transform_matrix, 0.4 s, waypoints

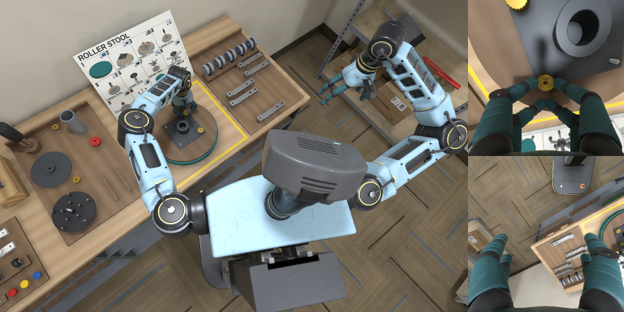R 376 -304 1192, 0 0 -100, 0 100 0, 112, tips 19 -66 131, 19 66 131, -19 66 131, -19 -66 131. L 583 198 849, 0 0 -100, -23 97 0, 20, tips 18 17 131, 19 -19 131, -19 -6 128, -19 6 128. Base. Camera -24 165 1861, 33 -14 -93, -16 -98 9
right matrix: -1.000 0.000 -0.002 0.376 0.000 1.000 0.001 -0.304 0.002 0.001 -1.000 1.192; gripper: 0.112; thumb: 0.019 -0.066 0.131; index: 0.019 0.066 0.131; middle: -0.019 0.066 0.131; ring: -0.019 -0.066 0.131
left matrix: -0.974 -0.228 0.002 0.583 -0.228 0.974 0.002 0.198 -0.003 0.001 -1.000 0.849; gripper: 0.020; thumb: 0.018 0.017 0.131; index: 0.019 -0.019 0.131; middle: -0.019 -0.006 0.128; ring: -0.019 0.006 0.128
base: 0.000 0.000 0.000

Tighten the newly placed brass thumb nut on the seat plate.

right matrix: -1.000 0.000 -0.001 0.377 0.000 1.000 0.001 -0.304 0.001 0.001 -1.000 1.191
left matrix: -0.689 0.725 0.001 0.578 0.725 0.689 0.000 0.180 -0.001 0.000 -1.000 0.849; gripper: 0.005; thumb: 0.018 0.009 0.128; index: 0.019 -0.004 0.126; middle: -0.019 -0.002 0.126; ring: -0.019 0.002 0.126
base: 0.000 0.000 -0.001
